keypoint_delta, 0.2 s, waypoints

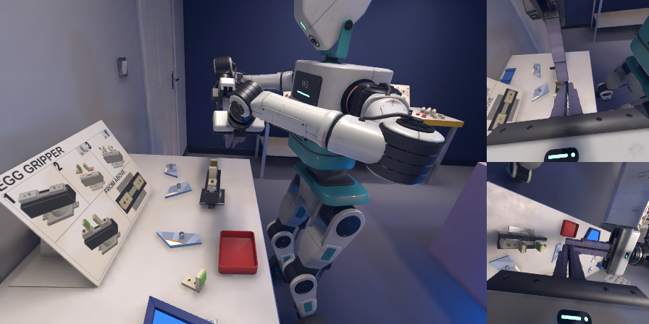R -32 251 728, 13 73 -67, 15 -68 -71, 5. L -20 274 705, -14 68 72, 98 0 19, 5. Base. Camera 517, 3 43 90, 100 -8 0

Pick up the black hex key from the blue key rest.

R500499500501497496500504503 L500500500524500505475500495 B500500500
